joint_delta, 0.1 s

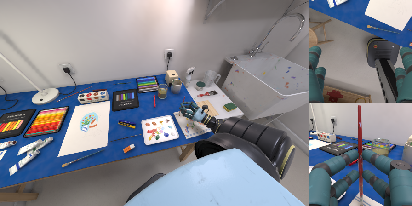R joints -30 -3 51 109 112 -64 -3, 354 -419 118, 97 26 0, 26 -97 0, 3, tips 19 -10 131, 19 10 131, -19 10 131, -19 -10 131. L joints 119 57 -90 86 105 -115 123, 465 328 404, 0 0 -100, 0 -100 0, 112, tips 19 66 131, 19 -66 131, -19 -66 131, -19 66 131. Torso joints 656. Base. Head -34 49. Camera 116 -44 614, 54 -37 -75, -56 -83 0

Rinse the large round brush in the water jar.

R504501495501494506503497t500502499i500496498m500496498r500504498
